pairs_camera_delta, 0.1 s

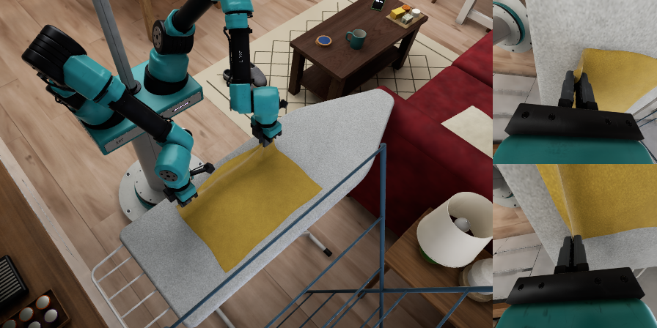R -190 111 1202, 4 59 81, 67 58 -45, 3. L 66 -80 1330, 3 58 81, 66 60 -45, 8. Camera 2008, 0 -55 -83

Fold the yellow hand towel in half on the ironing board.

R: position x=+23 y=+8 z=-37 rotation rx=-1.6 ry=+1.2 rz=-0.8 grip=+3 | L: position x=+24 y=+7 z=-37 rotation rx=-0.5 ry=+0.4 rz=-0.3 grip=-1
